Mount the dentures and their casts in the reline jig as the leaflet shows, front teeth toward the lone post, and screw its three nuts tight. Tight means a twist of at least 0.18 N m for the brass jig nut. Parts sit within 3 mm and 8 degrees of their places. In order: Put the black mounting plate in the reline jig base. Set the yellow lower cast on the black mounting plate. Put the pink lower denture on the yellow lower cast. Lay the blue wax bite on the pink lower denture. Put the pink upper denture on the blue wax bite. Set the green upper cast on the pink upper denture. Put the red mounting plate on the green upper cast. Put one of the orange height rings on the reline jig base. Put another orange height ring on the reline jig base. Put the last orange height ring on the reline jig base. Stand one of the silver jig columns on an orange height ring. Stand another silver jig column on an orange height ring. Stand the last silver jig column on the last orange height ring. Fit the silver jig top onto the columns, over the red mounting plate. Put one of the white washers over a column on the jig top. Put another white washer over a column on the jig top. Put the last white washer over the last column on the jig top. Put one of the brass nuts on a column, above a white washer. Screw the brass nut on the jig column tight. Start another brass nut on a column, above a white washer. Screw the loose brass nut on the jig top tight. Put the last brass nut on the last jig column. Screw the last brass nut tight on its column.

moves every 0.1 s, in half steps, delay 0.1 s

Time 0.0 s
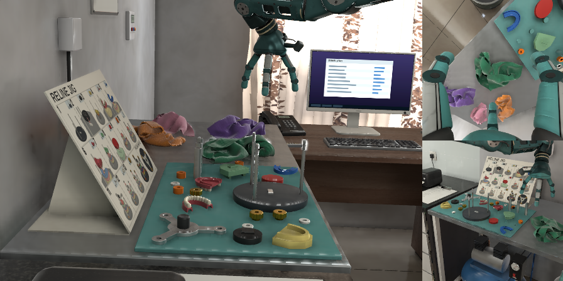C513 R543544613500600500405500469148t500416653i573542653m427542653e579481568

hold
R491508483500486496500t500506500i495497500m505497500
R475518454497462492500t500512500i490494500m510494500
R465526424495442488500i490494500m510494500
R460526407495432486500t500509500i491495500m509495500
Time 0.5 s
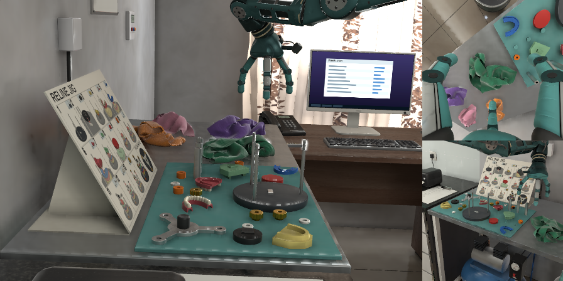C513 R540546606504600499412503452134t500424653i565538653m435538653e578485565

R465520396495428484500t500506500i491495500m509495500
R475512391497428486500t500505500i491495500m509495500
R485506391497432490500t500505500i491495500m509495500
R491498390498436494500t500507500i491495500m509495500
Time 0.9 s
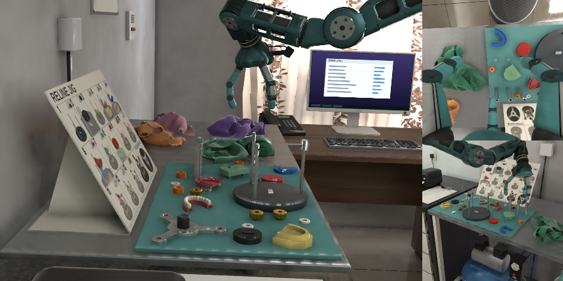C513 R533550584515599501449509414113t500433653i555532653m445532653e577500548

R496494388498442498500t500508500i491495500m510495500
R501496390498446502500t500508500i490494500m510494500
R505498389496450504500t500508500i490494500m510494500
R507500389494452506500t500508500i491495500m509495500
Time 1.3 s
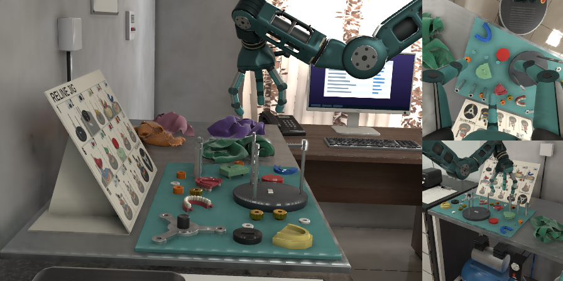C513 R532549560514599507491508401090t500442653i544526653m456525653e583515531

R509502391495454508500t500508500i496497500m504497500
R511504393495456508500t500508500i497498500m503498500
R513506391494456506500t500502500
R515508393492458505500t500507499i488493497m512493497
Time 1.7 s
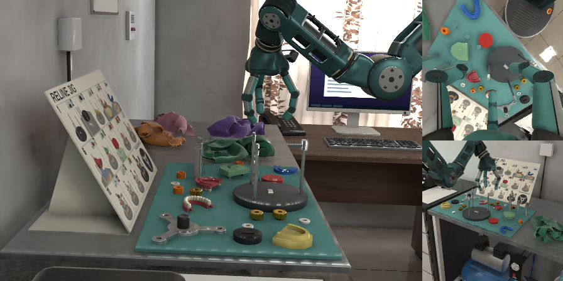C513 R534549536505600507524505403074t500452653i538522653m462522653e592525519

R521510394492460505500t500503500i499499500m501499500
R525512394492460505500t500505500
R526512404492464503500t500503500i505503501m495503501
R525510422492472501500
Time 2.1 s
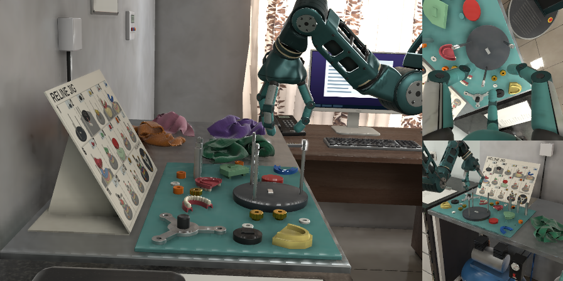C513 R539552513500600503553502415066t500456653i535520653m465520653e600530510

R517508451494482500500
R507504480498492500500
hold
hold
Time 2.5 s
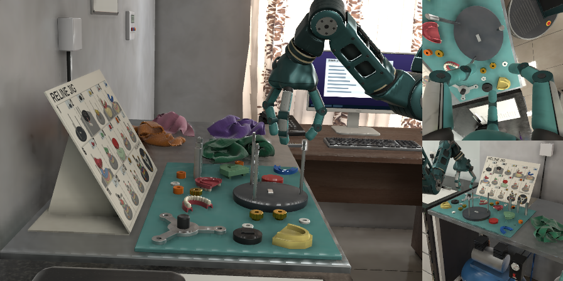C513 R542553504500600501562501421068t500458652i537521653m464521653e605533507

hold
R498502496500498500500
R486506475500482500500
R471512450500466500500
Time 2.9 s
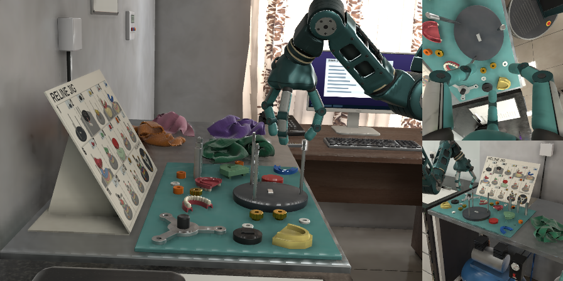C513 R541553504500600501563500423068t500458652i537521653m464521653e605532507

R459518433500454500500
R455524423500446500500
R452526419498446500500
R453530423498448502500
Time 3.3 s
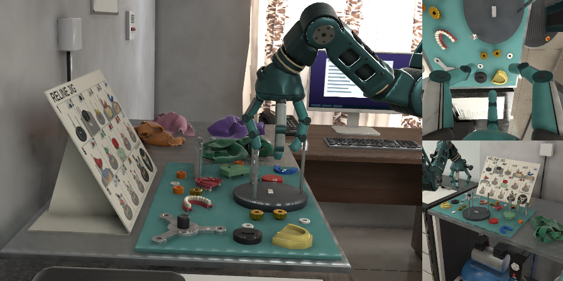C513 R532558489501600501586500450068t500458652i537521653m464521653e602530502

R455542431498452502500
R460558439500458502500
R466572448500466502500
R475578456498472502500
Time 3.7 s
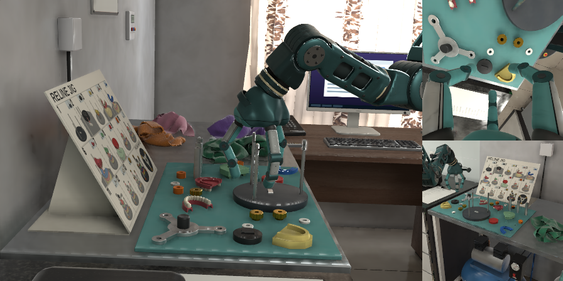C513 R523568474501600502598500481068t500458652i537521653m464521653e598526498

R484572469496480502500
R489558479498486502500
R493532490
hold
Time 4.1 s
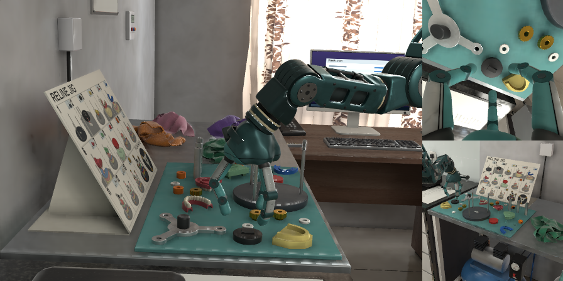C513 R520582468501600501600500495068t500458652i537521653m464521653e597524496

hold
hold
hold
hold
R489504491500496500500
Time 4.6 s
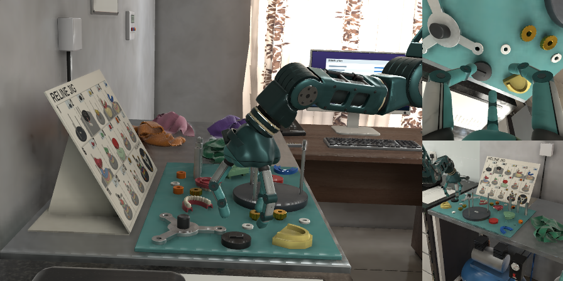C513 R520582468500600501600500495068t500458652i537521653m464521653e597524496

R479510481500492500500
R474512476500492500500
R476516478498492500500
R485522485
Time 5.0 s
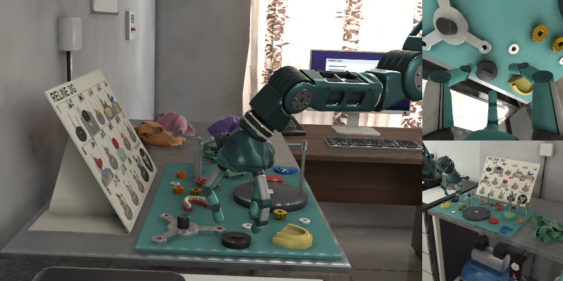C513 R516584465500600501600500499068t500458652i537521653m464521653e593520493

R496530494500498500500
R500532498
R500530500
R500518500
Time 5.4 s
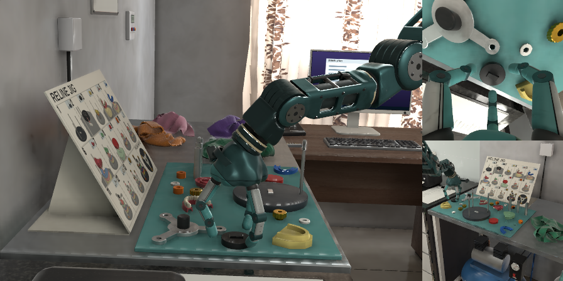C513 R514590463500600501600500501068t500458652i537521653m464521653e589515491

hold
hold
Rt500506500i495497500m505497500
R500504500500502500500t500511500i490494500m510494500
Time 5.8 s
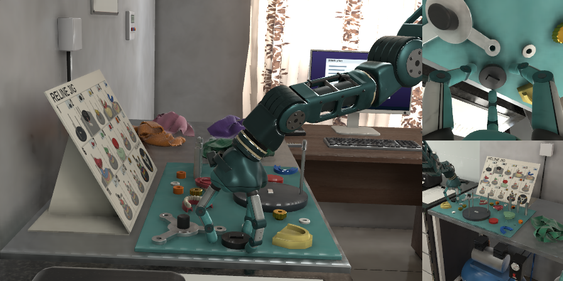C513 R514592463500600500600500501068t500458652i537521652m464521652e588514491

Rt500502500i496498500m504498500
Rt500505499i491495498m509495498
Rt500509497i487492496m513493496
R500498500
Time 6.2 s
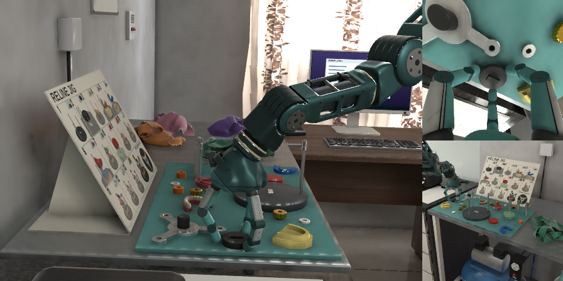C513 R514592463500600500600500500053t500465652i530518652m470517652e588514491

R500466500
R500428500
R502402500
R502392500
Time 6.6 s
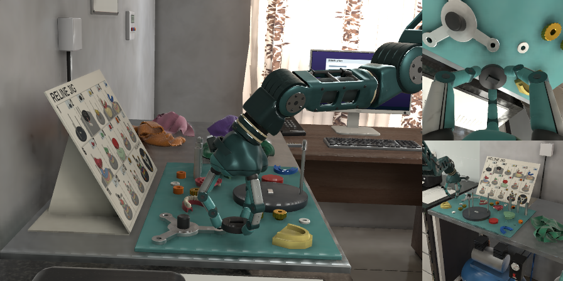C513 R514582463500600500600500500049t500467652i529517652m472516651e590517492

R500386500
R498384502500502500500
R505390516500508498500
R515400537502518498500
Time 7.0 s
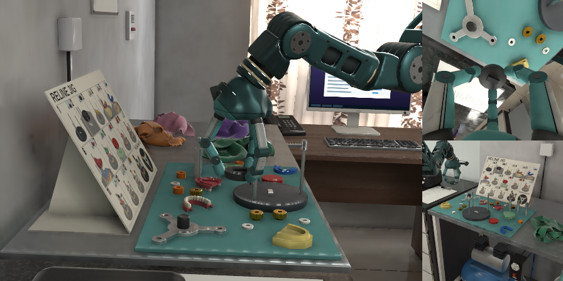C513 R514558463499600500600501499049t500467652i529516652m472516651e590517492

R527434568502532498500
R535470596500544498500
R539492608500552498500
R540498610500554498500
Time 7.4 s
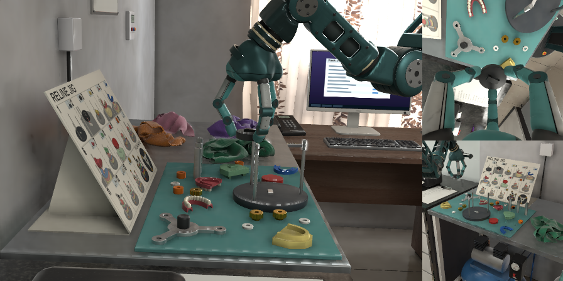C513 R520546479499600500596501474049t500467652i529516652m472516651e591519496

R538502610502556498500
R538504612502558498500
R538504610502558498500
R540504612502558498500
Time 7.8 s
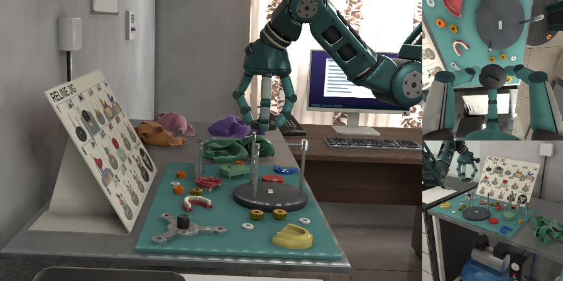C513 R529546502499600499578500437049t500467652i529516652m472516651e595526505

R537508606502560498500
R532522592502560498500
R520558555502562498500
R507596520502564500500
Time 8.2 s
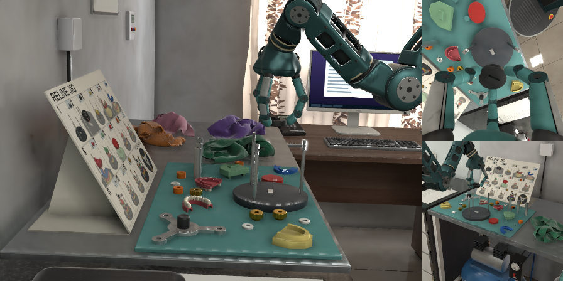C513 R536550523500600499543499410049t500467652i529516652m472516651e598529513

R500614500502562500500
R498612498502554500500
R500598498502536500500
R500578500500518500500
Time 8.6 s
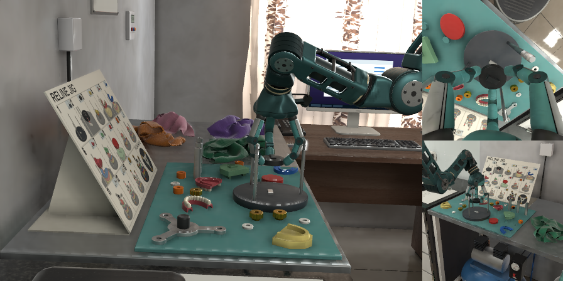C513 R536574523501600500503500400049t500467652i529516652m472516651e601531514

R502544500
R500514500500502502500
hold
hold
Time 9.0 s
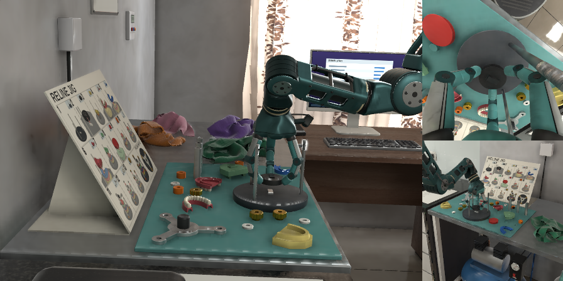C513 R536582523500600500497500400049t500467652i529516652m472516651e601531514

hold
hold
R502518502500502500500
R502534500
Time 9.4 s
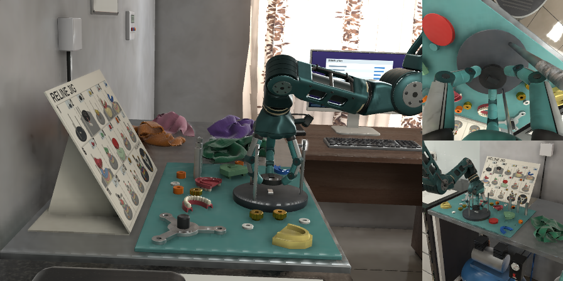C513 R536582523500600500497500400049t500467652i529516652m472516651e601531514

R502532500500502500500
R498518500
R498508500
hold
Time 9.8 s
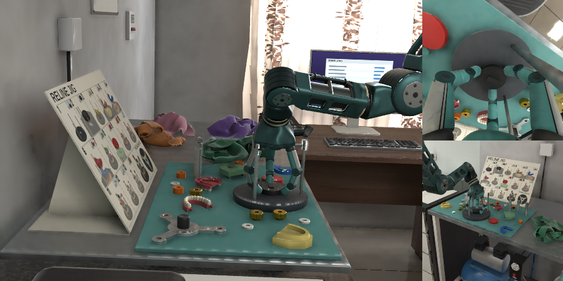C513 R536588523500600500496500400049t500467652i528516652m472516652e602532514

hold
R500500500500502500500t500505499i493496498m507496498
Rt500502499i497499499m502498499
Rt500499500i501500500m499500500
Rt500499500i501501500m499501500
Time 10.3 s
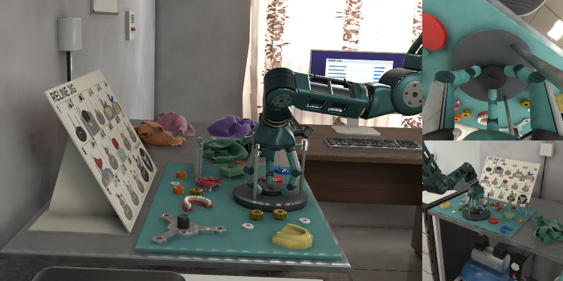C513 R536588523500600500495500400050t500466652i529517652m471517652e601531514

Rt500498500i502501500m499501500
R502494500t500498500i502501500m498501500
R502468500500496500500t500494500i506503500m495503500
R500440500500490500500t500489500i510506500m490506500
R500414500500486500500t500487501i512507501m488507501
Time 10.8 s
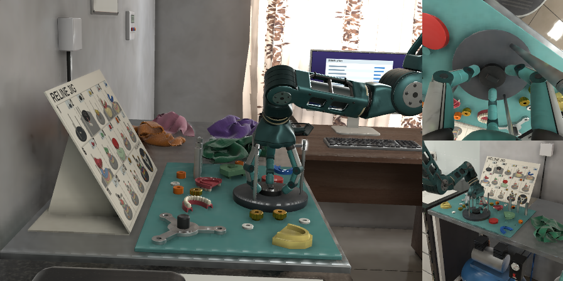C513 R537585523500600500496500400056t500463652i532518652m469518652e602532514

R502396502500482500500
R500388502500468502500
R496390498500454504500t500498500
R485404483495452510500m499501500
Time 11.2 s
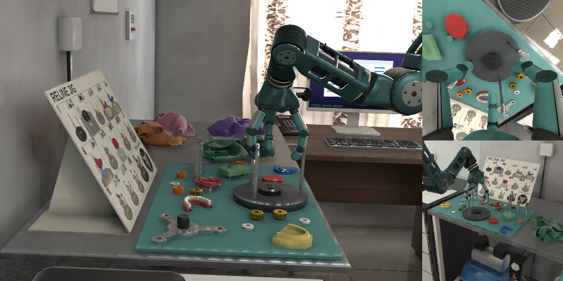C513 R536564523499600500512500401082t500450653i543525653m457525653e601531514

R468424466485462519500
R446460448474498532500
R431492434463532543500
R423502427451552547500
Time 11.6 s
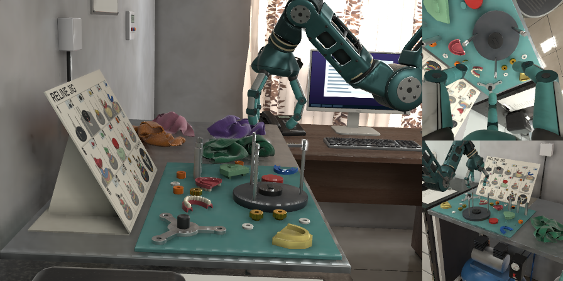C513 R529548516484598489534495406084t500449653i543525653m457525653e598529513

R425498429443560546500
R429490435439564542500
R434486440436566538500
R443484454434568535500
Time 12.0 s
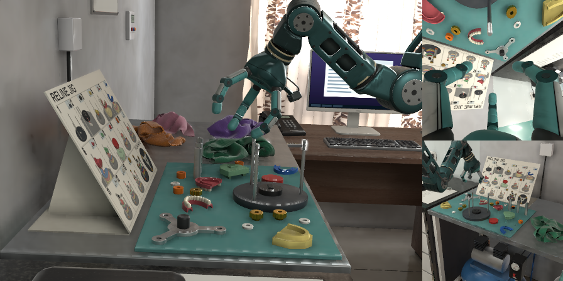C513 R512547501445577469500463407084t500449653i543525653m456525653e600530512

R452486465432570529500
R462490476429570523500
R471496486431570517500
R481506493431572511500
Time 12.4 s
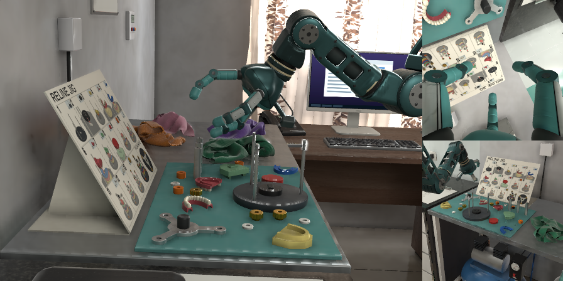C513 R501543493415547475473421445084t500449653i543525653m456525653e602532510

R492514499430572505500
R502526502430572499500
R512536503429572493500
R524546502431572489500
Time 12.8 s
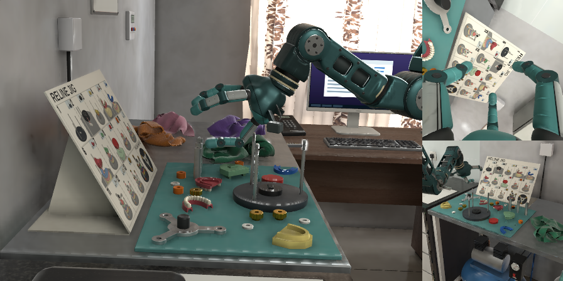C513 R498546492407537503464407509084t500449653i543525653m456525653e604533508

R536554498433572485500
R545562489434572478500
R553568480436572472500
R560570470438570468500
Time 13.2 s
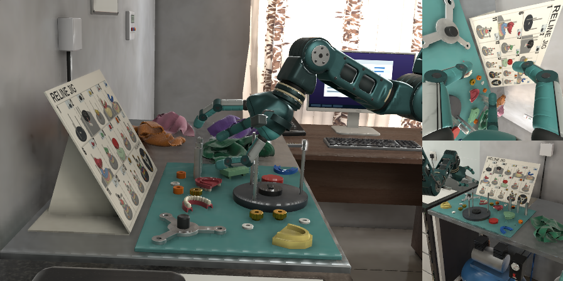C513 R506558492421555528476431569084t500449653i543525653m456525653e606534507

R568568461440570466500
R571558453443566464500
R574552445445562462500
R576546439449560459500
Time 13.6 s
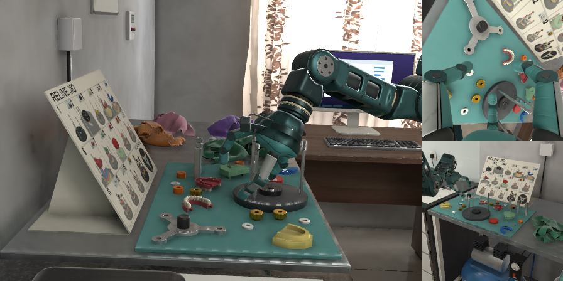C513 R520573484455584529509472596084t500449653i543525653m456525653e608534506

R576538435453558459500
R564526440459550463500
R551516450468538468500
R528506472481522481500
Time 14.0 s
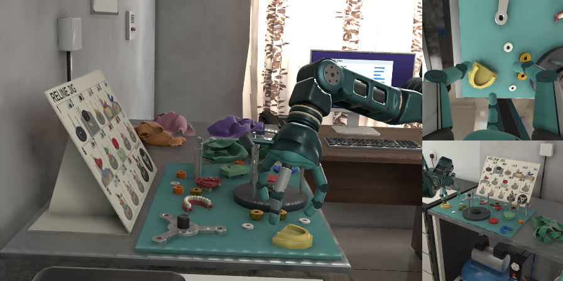C513 R537581470491599508544497590084t500449653i543525653m456525653e610535505

hold
hold
hold
R500500500
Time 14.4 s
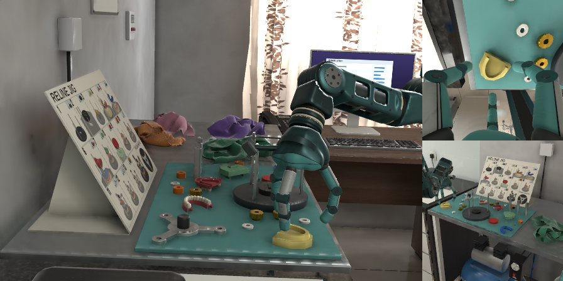C513 R541582466500600500553500585084t500449653i543525653m456525653e611535505

R500502498
R498522500500498500500
R496540504500496500500
R498546504
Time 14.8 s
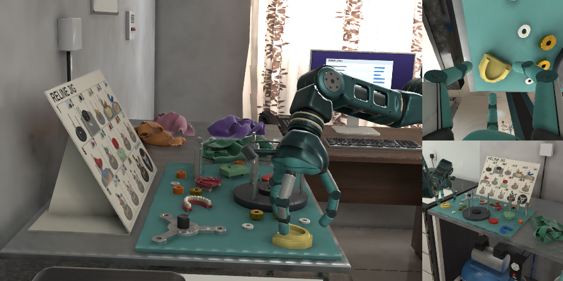C513 R541585466500600500552500586084t500449653i543525653m456525653e611535505

R500542502
R500526500
hold
hold
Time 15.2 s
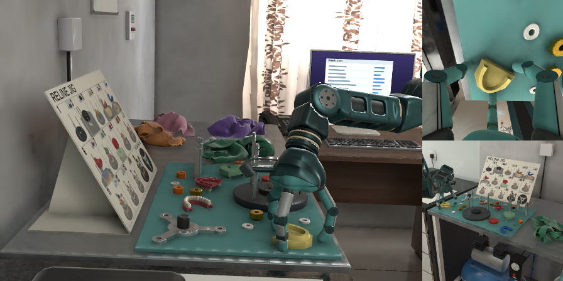C513 R540592467500600500551500586084t500449653i543525653m456525653e611535506

R500502500500502500500t500503500i498499500m502499500
Rt500508500i493496500m507496500
Rt500512500i490494500m510494500
Rt500512500i490494500m510494500
